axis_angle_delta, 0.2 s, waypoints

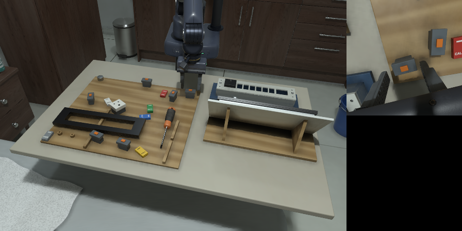R 522 67 66, 0 0 -100, 0 -100 0, 56. Base. Camera 1483 125 715, -76 -10 -64, -14 99 0

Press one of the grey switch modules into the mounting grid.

position: 0.1 0.1 -2.1; rotation: 0.16 -0.99 -0.07 0.1
base: 0.0 0.0 0.0
